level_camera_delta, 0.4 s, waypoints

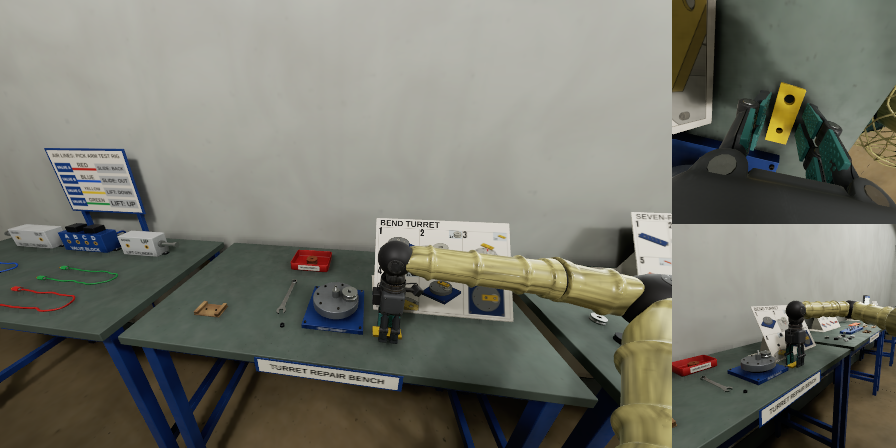R 146 513 479, 0 100 1, -13 1 -99, 44. Base. Camera 533, 0 37 93, 100 0 0

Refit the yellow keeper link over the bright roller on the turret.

R500499501500500500456 B500500500
